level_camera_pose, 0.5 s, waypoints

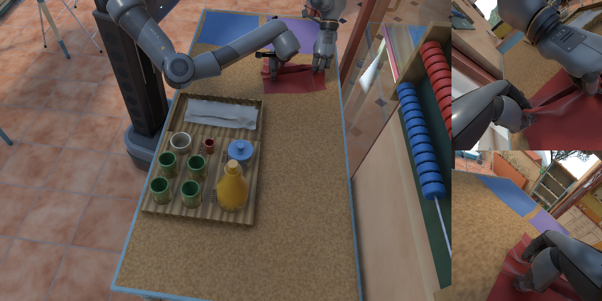R 187 819 965, 0 100 -1, 6 1 100, 37, tips 19 15 125, 25 68 125, 6 68 124, -13 40 67. L 339 779 943, 1 100 0, 14 -1 99, 0, tips 23 -39 123, 24 -55 123, 6 -49 120, -13 -40 67. Base. Camera 836, 0 81 59, 100 0 0
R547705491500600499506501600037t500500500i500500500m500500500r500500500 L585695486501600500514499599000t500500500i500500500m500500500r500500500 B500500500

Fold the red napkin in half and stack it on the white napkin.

R547704491500600501506499600026t502510499 L585691486500600500514500599000t501495499i499506498r500500501
